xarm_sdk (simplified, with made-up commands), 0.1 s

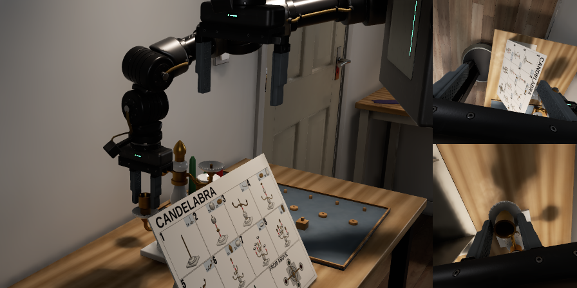R 617 -58 979, 0 0 -100, 87 -49 0, 39. L 419 295 1308, 0 0 -100, 87 -50 0, 110. Camera 399 1167 1507, 5 -95 -31, -100 -7 3
right.set_servo_cartesian([616.9, -57.7, 978.9, 179.9, 0.2, 60.8])
right.set_gripper_position(302)
left.set_servo_cartesian([419.4, 294.9, 1307.6, -179.7, -0.1, 60.2])
left.set_gripper_position(850)

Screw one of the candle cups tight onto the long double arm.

right.set_servo_cartesian([617.0, -57.5, 978.7, 179.9, 0.2, 87.8])
left.set_servo_cartesian([419.3, 294.7, 1307.6, -179.7, -0.1, 60.2])
